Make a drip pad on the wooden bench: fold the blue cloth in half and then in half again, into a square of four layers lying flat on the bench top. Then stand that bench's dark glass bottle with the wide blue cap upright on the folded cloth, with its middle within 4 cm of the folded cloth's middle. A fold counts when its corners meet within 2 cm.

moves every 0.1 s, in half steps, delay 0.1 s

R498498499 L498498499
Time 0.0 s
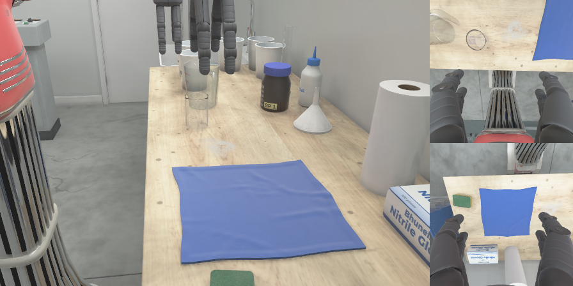C527 R497537400500600500487500599126t518426647i518574647m482574647r482426647e432492351 L471550488500600500514500401126t518574647i518426647m482426647r482574647e433502560

R497498497500496500500t500504500i500496500m500496500r500504500 L499498496500496500500t500496500i500504500m500504500r500496500
R495500494500488500500t500507500i500493500m500493500r500507500 L500500487500488500500t500493500i500507500m500507500r500493500
R493504489501478498500t500510500i500490500m500490500r500510500 L501502475501478498500t500490500i500510500m500510500r500490500
R492510485501470498500t500510500i500490500m500490500r500510500 L504508466501470498500t500489500i500510500m500510500r500489500
R491516481501466498500t500509500i500490500m500490500r500510500 L506512460501466498500t500491500i500511500m500511500r500489500
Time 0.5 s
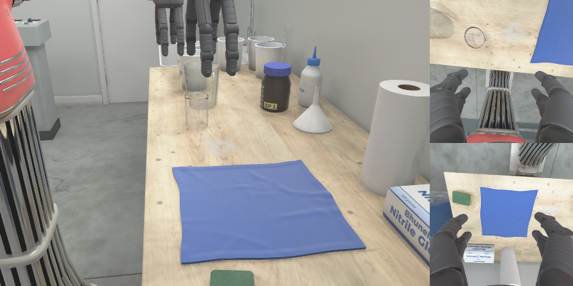C527 R496538398501600500476500597114t518435647i518565647m482565647r482435647e432492350 L471550485501600501524500403114t518565647i518435647m482435647r482565647e434502558

R491522481501464498500t500507500i500489500m500489500r500511500 L506518458501464498500t500493500i500511500m500511500r500489500
R491528481501462498500t500505500i500489500m500489500r500511500 L505522456499462498500t500495500i500511500m500511500r500489500
R491530483499462498500t500505500i500489500m500489500r500511500 L504524457499462498500t500495500i500511500m500511500r500489500
R491534481499462498500t500506500i500489500m500489500r500511500 L504526457499462498500t500494500i500511500m500511500r500489500
R491538481499462498500t500507500i500489500m500489500r500511500 L506530458499462498500t500493500i500511500m500511500r500489500
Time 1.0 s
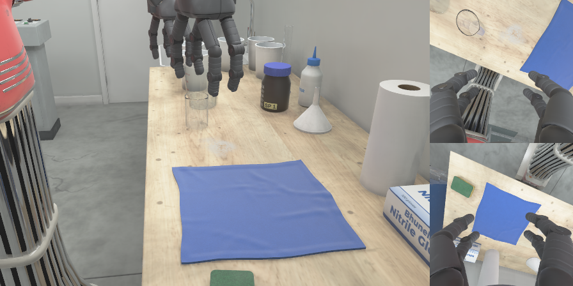C527 R494545394502600500446501584087t518446647i518549647m482549647r482451647e429497344 L473556474502600501554500416087t518554647i518451647m482451647r482549647e437503549

R491542481501464498500t500508500i500489500m500489500r500511500 L506532458499464498500t500492500i500511500m500511500r500489500
R491544481500462500500t500509500i500496500m500496500r500504500 L506536458499464498500t500491500i500505500m500505500r500495500
R491546481498462499500t500509500i500495500m500495500r500505500 L504538457499462498500t500491500i500505500m500505500r500495500
R491548481499462498500t500509500 L505540456499462498500t500491500
R491550483499464498500t500499499i500496499m500496499r500504499e484518483 L504540457499462498500t500501500i500504500m500504500r500496500
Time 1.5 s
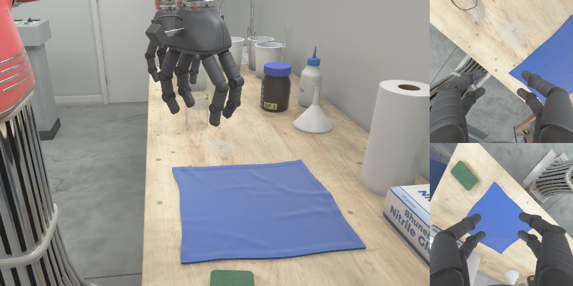C527 R493557389503600500421502561064t518458647i518538647m482538647r482462647e426503340 L475566463503600501579498439063t518542647i518462647m482462647r482538647e440507539

R489554480499464498500t500506499i500486498m500486498r500514498e482518482 L506542458499462498500t500494499i500513498m500513498r500487498
R491554481499462498500t500502500i500499500m500499500r500501500e486520485 L506542458499464498500t500498500i500501500m500501500r500500499
R491556481499462498500t500504500i500497500m500497500r500503500e486522485 L504544457499464498500t500495499i500503499m500503499r500497499
R491558481499462498500i500506501m500506501r500494501 L504548457499462498500t500499500i500494501m500494501r500506501
R491564483499464498500t500501500 L506552458499462498500
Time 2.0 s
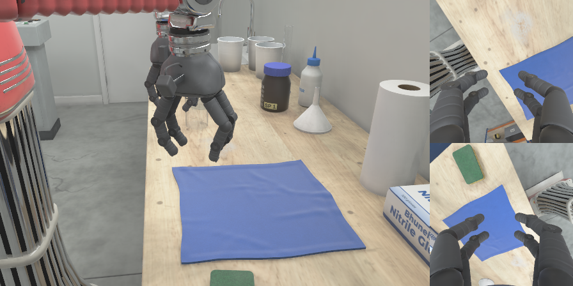C527 R491571384505600500405504532052t518463647i518532646m482532646r482468646e422508336 L477577452505600501595496468052t518536646i518468646m482468646r482532646e442512528

R491574483499464498500i500504500m500504500r500496500 L506558458497464497500
R491584481499462498500 L506566458497462497500
R491586481499464498500 L506568460497464497500
R491584483499466498500 L506568460499466498500
R492574485499470498500 L504560466499472498500
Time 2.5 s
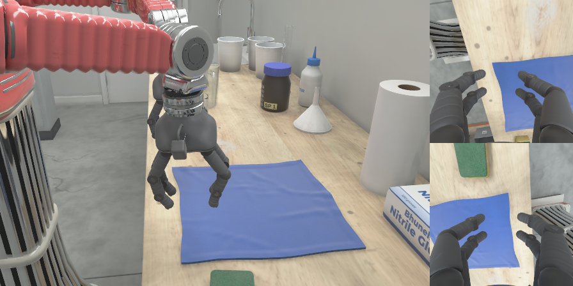C527 R489592379506600501400506500056t518464647i518536647m482536647r482464647e419516333 L479594442506600501600494500056t518536646i518464647m482464647r482535647e441522516

R495556488499478498500 L502544473499478498500
R495530494498488499500 L500524487499488498500
R496508499500496500500 L499508496
hold
L498496499500500500500
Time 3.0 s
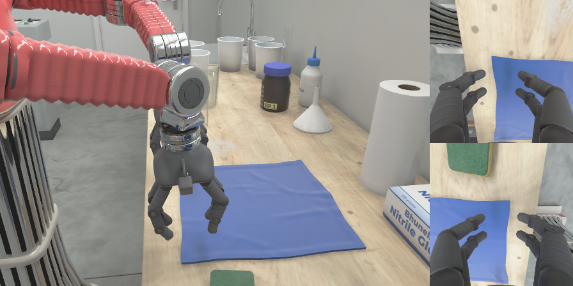C527 R488603377507600501401507486056t518464647i518536647m482536647r482464647e419520333 L480603437507600501599493514056t518536646i518464647m482464647r482535647e440528509

R500498500
hold
hold
L498494499
hold
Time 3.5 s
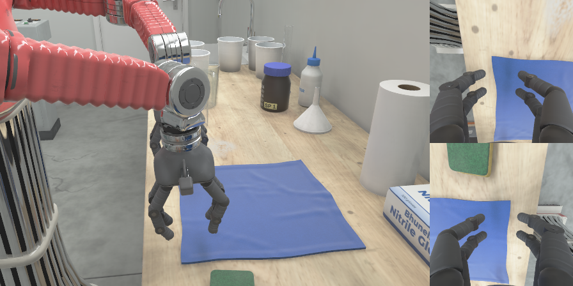C527 R489603377507600501401507486056t518464647i518536647m482536647r482464647e419520333 L480603437507600501599493514056t518536646i518464647m482464647r482535647e440528509

hold
L498496501
hold
R498500499t500502500i500498500m500498500r500502500 L498500499t500498500i500503500m500503500r500498500
R499516502t500506500i500494500m500494500r500506500e507498504 L502516501t500495500i500506500m500506500r500494500
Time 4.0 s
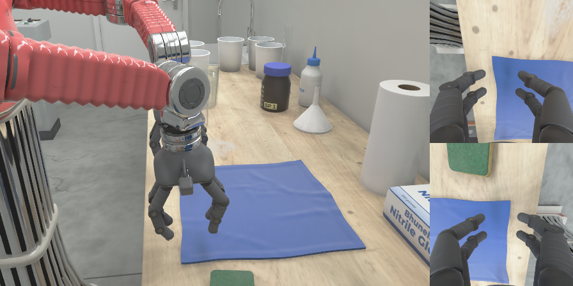C527 R489603377507600501401507486056t518464647i518536647m482536647r482464647e419520333 L480602437507600501599493514056t518536646i518464647m482464647r482535647e440528509

R501530504t500509500i500491500m500491500r500509500 L504530501t500491500i500509500m500509500r500491500
R503534505i500493500m500493500r500507500 L503534503t500490500i500506500m500506500r500495500
R501528502t500507499i500489498m500489498r500511498 L501530502t500495500i500506500m500506500r500495500
R498522501t500501500i500499500m500499500r500501500 L499524502i500502500m500502500r500498500
R498518501t500503500i500497500m500497500r500503500 L498520499t500495499i500510498m500510498r500490498
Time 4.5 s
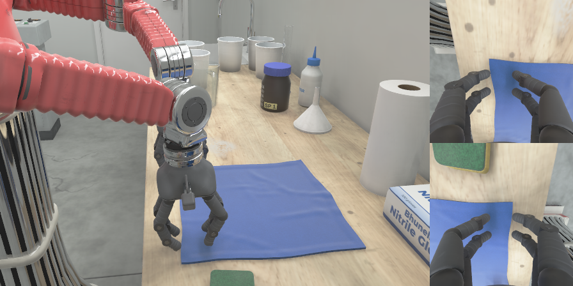C527 R489610378506600501401507486035t518474646i518525646m482525646r482475646e422521334 L481610438506600501599493514037t518526646i518473647m482473647r482528647e439532508

R498516499t500507498i500491498m500491498r500509498 L498516499t500498500i500502500m500502500r500498500
R498516499t500515495i500479493m500479493r500521493 L498514499t500498500i500504499m500504499r500496499
Rt500501500i500499500m500499500r500501500 Li500498501m500498501r500501501
Rt500495503i500507503m500507503r500493503
Rt500490504i500512504m500512504r500487504 L500502500i500497501r500501501
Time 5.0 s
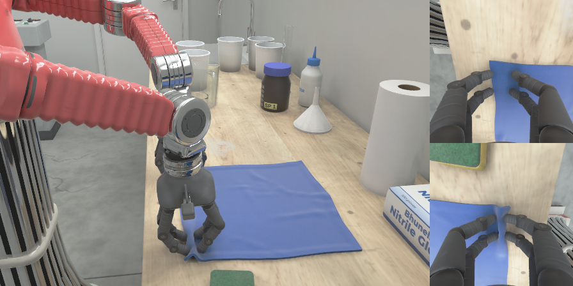C527 R489614378507600501401507486015t518483644i518515644m482515644r482485644e422522335 L481613437507600501599493514030t518524646i518478646m482478646r482523646e439534507

Rt500491503m500508502r500489503 Lt500501500m500498500r500501500
Ri500506502m500507502r500492502 Lm500498500
Rt500495501i500506502m500507502 Li500497500m500497500r500502500
L498500499i500497501
Rt500503500i500500501m500500501r500502500 L498498499t500498501i500501501m500501501r500499501
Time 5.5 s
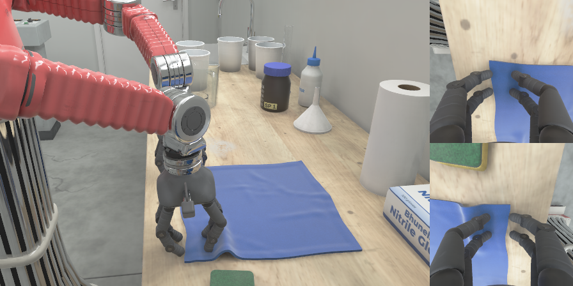C527 R489613378507600501401507486033t518473648i518522646m482523646r482473647e422522335 L481613438507600501599493514032t518524646i518477646m482477646r482523646e439534507

Rt500507499i500496500m500496500r500506499 Lt500496500i500504500m500504500r500496500
Rr500507499 Lt500495500
Rt500507499i500496500m500495500r500507499 Lt500494500i500505500m500505500r500494500
Rt500506500i500496501r500506500 Lt500495500i500504500m500505500r500495500
Rt500505500i500496500m500496500r500505500 Lt500495500i500504500r500495500
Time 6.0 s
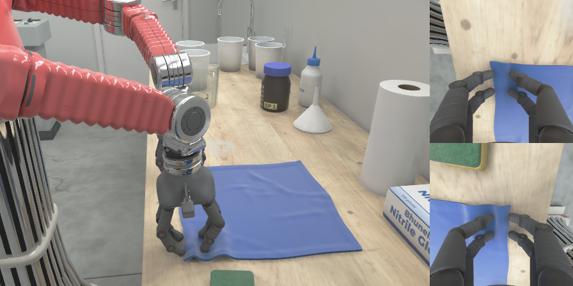C527 R489613378507600501401507486022t518480647i518519646m482519646r482479647e422522335 L481613437507600501599493514022t518519647i518481646m482481646r482519647e439534507

Rt500505500i500496500m500496500r500505500 Lt500494500i500505500m500505500r500495500
Rt500505500i500495500m500495500r500505500 Lm500505500r500495500
Rt500505500i500496500r500505500 Lt500494500i500504500m500505500r500495500
Rt500505500i500496500m500496500r500505500 Lt500494500i500505500m500505500r500495500
Rt500505500i500495500m500495500r500505500 Lt500494500m500505500r500494500
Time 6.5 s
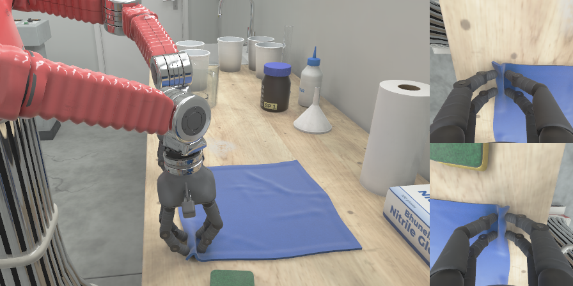C527 R489613378507600501401507486010t518487647i518513646m482514646r482485647e422522335 L481613437507600501599493514009t518512647i518486646m482487647r482514647e439534507

Rt500506500r500505500 Lt500494499i500505500m500506499
Rt500506500i500495500m500495500r500506500 Lt500493499i500505500m500507499r500493499
Rt500500499i500494500m500494500r500506500 Lt500493499i500506500m500507499r500497499
Ri500493499r500506499 Lt500498499i500507499m500502499
Rt500500499i500492499m500493499r500505499 Lt500493497i500508497m500508497r500490496
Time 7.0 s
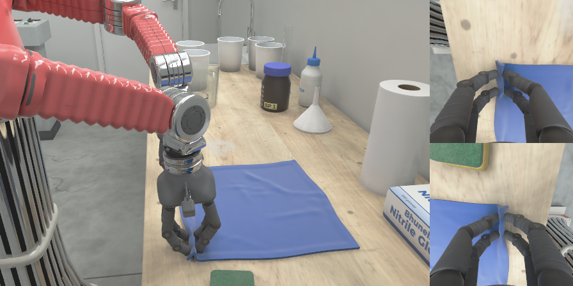C527 R489613378507600501401508486005t518489647i518510648m482510648r482489648e422522335 L481612437507600501599493514004t518508648i518488648m482489648r482513648e439534507

Ri500492499m500492499r500503499 Lt500490495i500512494m500512494r500485494
Rt500501500i500492499m500492499 Li500512495
Rt500503499i500495498m500495498r500505498 Lm500510496
Rt500508497i500490495m500490495r500511496 Lr500488496
R496502499t500510496i500488494m500488494r500514495 L498496501
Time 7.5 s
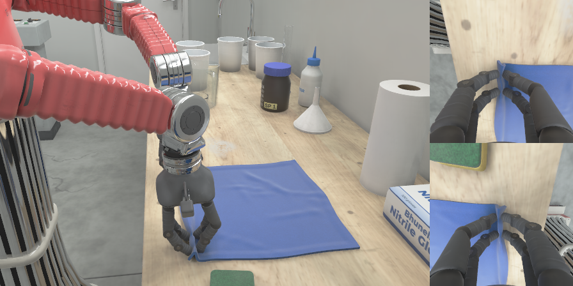C527 R489613378507600501401507486004t518487648i518507648m482507648r482488648e422522335 L481612437507600501599493514003t518508648i518489647m482491646r482510647e439534507

R487484502 L488478505
R472464508 L472462510
R454450522 L452450521
R436450531 L436452531
R428456539 L428456539
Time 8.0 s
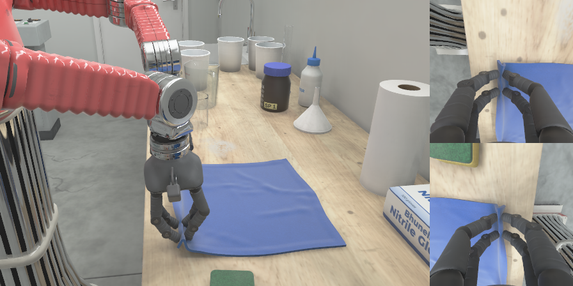C527 R482606381507600501401507486003t518488647i518507648m482507648r482489648e419521332 L474605440507600501599493514003t518508648i518489647m482491647r482510647e441529513

R425460542 L425458542
R425456542 L424456544
R425452542e479488487 L427452543
R430452539e484486491 L430450539e500478527
R434452539 L432452538e496464547
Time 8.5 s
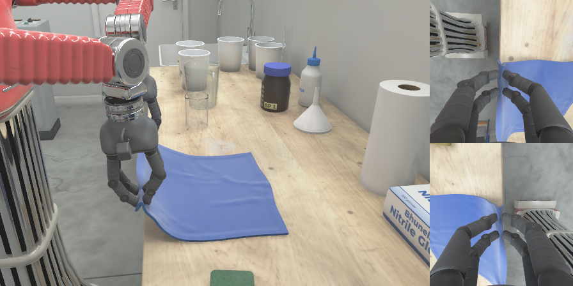C527 R464595392507600501401507486003t518488647i518507648m482507648r482489648e411519328 L456594451508600501599492514003t518508648i518489647m482491647r482510647e442520529

R445462531 L444462533e497466539
R461468524 L461468524
R480484511 L480484511
hold
L500498500
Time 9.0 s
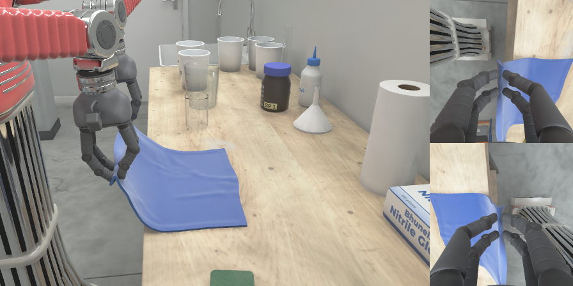C527 R454588398507600501401507486003t518488647i518507648m482507648r482489648e409517327 L445587457507600501599493514003t518508648i518489647m482491647r482510647e441514537

R498498499
hold
hold
hold
R524496503499500502500 L522498503499500502500
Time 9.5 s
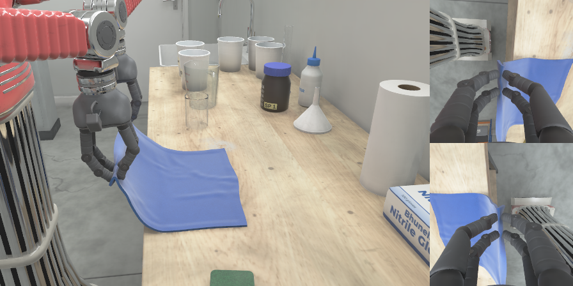C527 R454588397507600501401507486003t518488647i518507648m482507648r482489648e408517327 L446587457507600501599493514003t518508648i518489647m482491647r482510647e441514537

R548494506498500506500 L551496505498500506500
R576494510500502508500e559478534 L583496510500502508500
R593496511499504510500e568482544 L597498512499504510500
R602500510499504510500t500508497e572484551 L605502513499504510500
R595512510499502510500 L601512512497502510500
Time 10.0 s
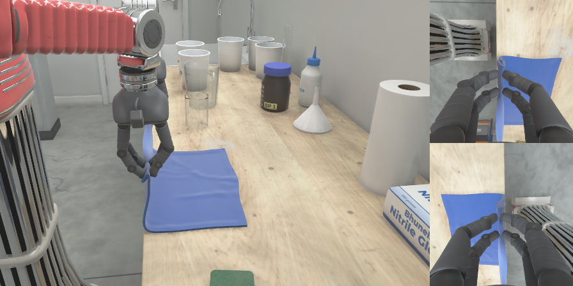C527 R470588399500600501401500488003t518488647i518507648m482507648r482489648e419514333 L463587459500600500599500512003t518508648i518489648m482491647r482509647e441515537

R591522511498502508500 L599522511498502508500
R583532510498502508500 L589530510500502506500
R571538507498502506500 L575540508500502506500
R559542505499502504500 L563546506499502504500
R547546504499502502500 L551546505499502502500
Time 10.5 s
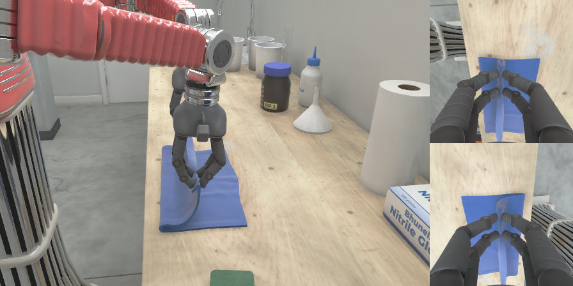C527 R492595402492600499401492490003t518488647i518507648m482507648r482489648e436515348 L485595461491600499599509510003t518508648i518489648m482491647r482509647e442523529

R539544503499502502500 L543542504499502502500
R530540503 L533540502
R525534501500500500500 L527536502
R518532501500500500500 L518532501
R514528502i500488494m500488494 L516528503i500512495m500510496
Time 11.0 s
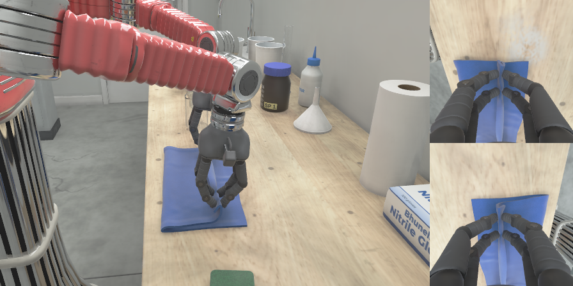C527 R501606402490599499401490491003t518488647i518507648m482508648r482489648e443521356 L495606462489599499599511509003t518508648i518489648m482491647r482509647e441532518

R510518501t500502498i500496497m500496497r500504497 L510518501t500498498i500504497m500503498r500497497
Rt500490500i500512499m500511499r500491499 Lt500512500i500491499m500489500r500511500
R502496501t500482500i500521499m500521499r500481499 L502498501501500498500t500521499i500482499m500480499r500520499
R502496501499500496500t500482500i500523499m500523499r500480500 L502496501t500522500i500480500m500479500r500521500
R504496501500500494500i500516500m500516500r500486500 L504496499501500496500t500514499i500486500m500486500r500514500
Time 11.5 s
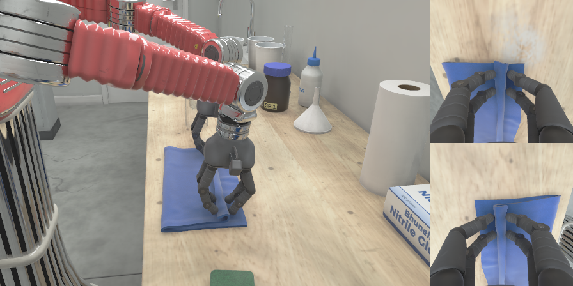C527 R503610403490599499401490491028t518476647i518520647m482520647r482479647e445524359 L497610463490600499599510509027t518522647i518479647m482479647r482521647e440534514

R506494500502500494500t500496500i500507500r500494500 L506494500500500494500t500505500i500494500m500494500
R516490503501500490500m500502500 L514492502501500490500
R524486503502500486500 L522488503500500485500
R526478504501500484500e495486494 L527478502501500482500
R527468502501500484500e495478494 L529466502501500482500
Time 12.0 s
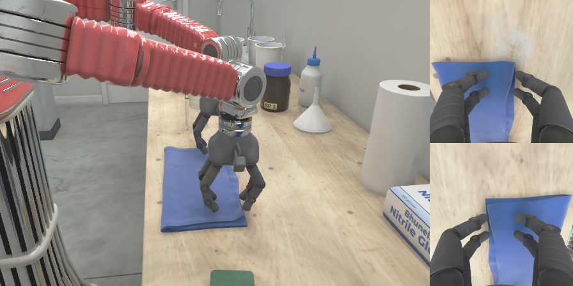C527 R507608403499600500400499491045t518469647i518530647m482531647r482470647e444523359 L502608463498600500600502509045t518531647i518469647m482469647r482531647e440533514

R522452503501500484500 L522450503503500484500
R513438500502500488500 L512438502501500490500
R492426498 L494424500500500494500
R473422498 L474422496
R463434497 L463436497
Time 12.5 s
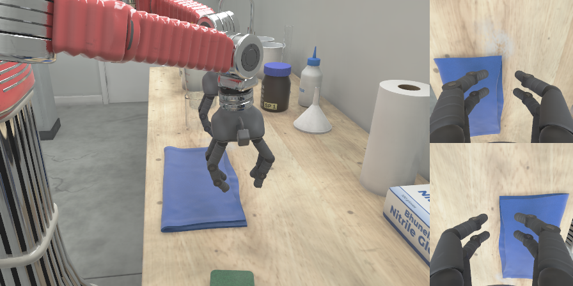C527 R510595403509600501401509491045t518469647i518530647m482531647r482470647e442517355 L505594463509600501599491509045t518531647i518469647m482469647r482531647e442525519

R465454498 L463456497
R476478497 L476478497
R492492500
L498496499
hold
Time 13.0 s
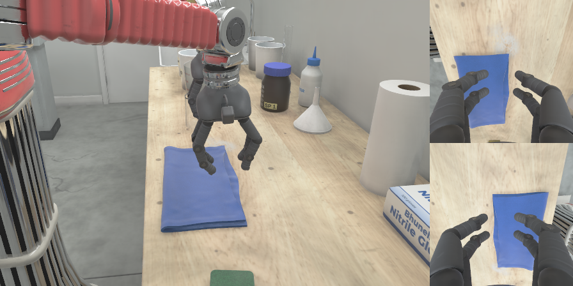C527 R505587403509600501401509491045t518469647i518530647m482531647r482470647e438513350 L499587463509600501599491509045t518531647i518469647m482469647r482531647e442518525

hold
hold
R496496499
R496494499
hold
hold
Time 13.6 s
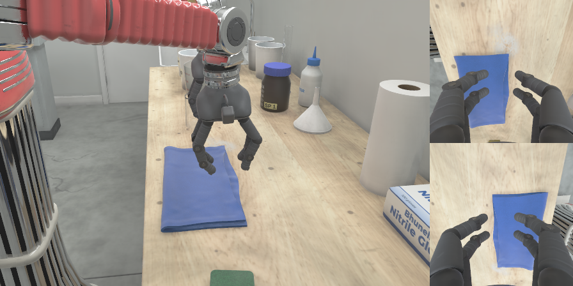C527 R505587403508600501401508491045t518469647i518530647m482531647r482470647e438513350 L499586463509600501599491509045t518531647i518469647m482469647r482531647e442518525

hold
R494498498502514501500t500503500i500498500m500498500r500502500 L505492518501510496500t500501500i500499500m500499500r500501500
R491498495504528501500t500506500i500495500m500495500r500505500 L515486542504520493500t500505500i500495500m500495500r500505500
R488500492507544504500i500495500 L525480570506530487500t500508500i500492500m500492500r500508500
R486502490509554505500t500504500i500495500m500495500r500505500 L531476585509540484500t500511500i500489500m500489500r500511500
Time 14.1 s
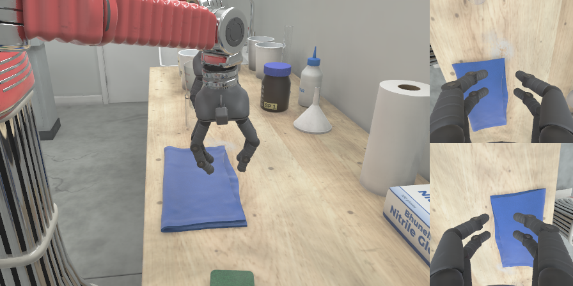C527 R504587402508600502400508504039t518473647i518528647m482528647r482472647e437513349 L502585468512599502599488500050t518533647i518467647m482467647r482533647e442517529

R487506488509560505500t500505499i500494499m500494499r500506499e491502489 L536474594512544483500t500511500i500488500m500488500r500512500
R485506487508564507500t500501500i500499500m500499500r500501500e489498488 L538474597513546483500t500511500i500488500m500488500r500512500
R485508487507564506500i500499500m500499500r500501500 L537478601513546483500t500511500i500488500m500488500r500512500
R484510489506564508500i500501500r500499500 L537480601516546482500t500511500i500488500m500488500r500512500
R485512487506564508500 L537482599518546482500t500512500i500488500m500488500r500512500
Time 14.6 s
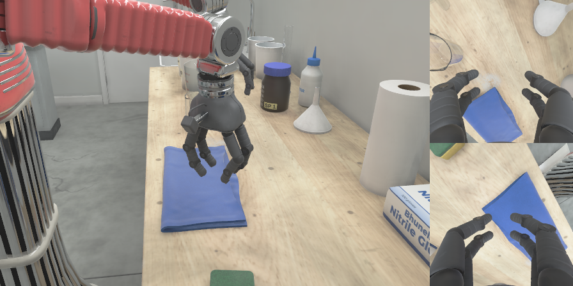C527 R500589399505600506417501556031t518476647i518524647m482524647r482476646e435513346 L512580493528596504588476459084t518550647i518450647m482450647r482550647e439513548

R485516487508564509500 L538484597520546483500t500512500i500488500m500488500r500512500
R485522487508564509500 L538486603522546482500t500510500i500490500m500490500r500510500
R484526489505564510500 L538486603524544482500r500506499
R485530487505562510500 L538488603524544482500t500502499
R487532488503558509500e495508494 L537490599525544485500
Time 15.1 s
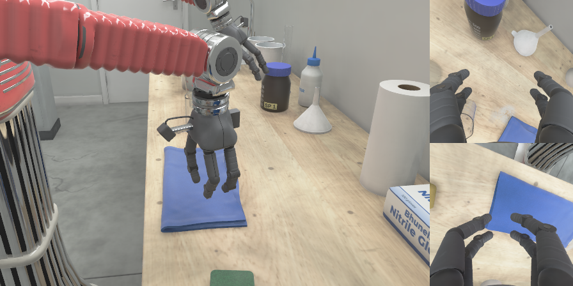C527 R497595397501600510461491592032t518476647i518524646m482524647r482476646e432516344 L523576519544589507560476424114t518565647i518435647m482435647r482564647e433511564

R489528488504546507500e499506498 L537492601528542483500
R493520496503532505500 L538490601528540483500
R494510498501516502500 L536494596527538485500
L534494589527536485500e483504528
L526496573524528489500
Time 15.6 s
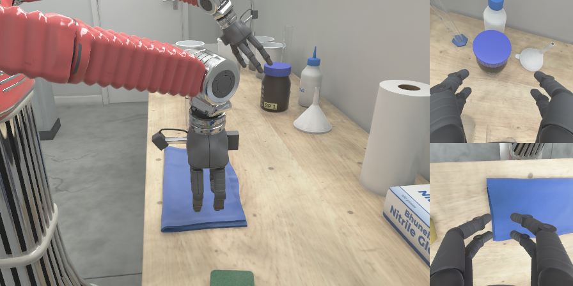C527 R495601395499599512490488599032t518476647i518524646m482524647r482476646e431518343 L533575544558581508526491404114t518565646i518435647m482435647r482565646e427512575

L518494551517518491500
L508496523510510495500
hold
hold
hold
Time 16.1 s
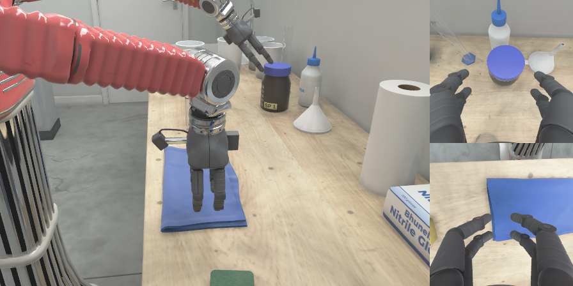C527 R495601395499599512490488599032t518476647i518524646m482524647r482476646e431518343 L537575553564577509514501401114t518565646i518435647m482435647r482565646e425513579

R498514499
R498532501
R498540501
R499532502500500500500
R498524499
R498520499
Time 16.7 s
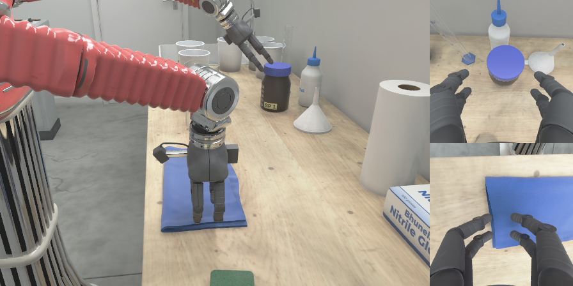C527 R495608395499599512490488599032t518476647i518524646m482524647r482476646e432521344 L537575553564577509514500401114t518565646i518435647m482435647r482565646e425513579

R498516499
R498516499
hold
R498502499
hold
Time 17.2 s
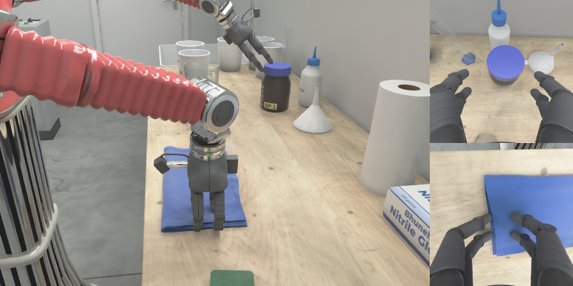C527 R495612395499599512490488599031t518476647i518524646m482524647r482476646e433523344 L537574553564576509514500401114t518565646i518435647m482435647r482565646e425513579

Rr500500501
hold
R498500499
Rt500502500i500499500m500498500r500501500
R498500499t500505500i500496500m500495500r500505500
hold
Rt500505500i500496500m500495500r500505500
Rt500505500i500495500m500494500r500505500
Rt500505500r500505500
